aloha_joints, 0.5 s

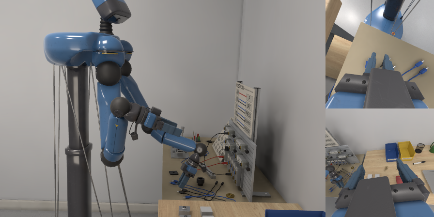R joints 72 9 139 70 -103 -33, 371 -466 501, 92 13 -37, 14 -99 1, 94. L joints -18 24 53 15 -101 -148, 430 41 66, -46 -11 -88, -23 97 0, 24. Torso joints 820. Base. Camera 327 -1667 785, -1 99 -17, 100 1 3
[-0.320, 0.415, 0.930, 0.259, -1.768, -2.589, 0.25, 1.254, 0.162, 2.418, 1.214, -1.801, -0.572, 1.00, 0.820, 0.000, 0.000, 0.000]

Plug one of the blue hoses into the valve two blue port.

[-0.319, 0.390, 0.978, 0.260, -1.786, -2.586, 0.25, 1.272, 0.157, 2.436, 1.233, -1.810, -0.566, 1.00, 0.820, 0.048, -0.023, 0.000]
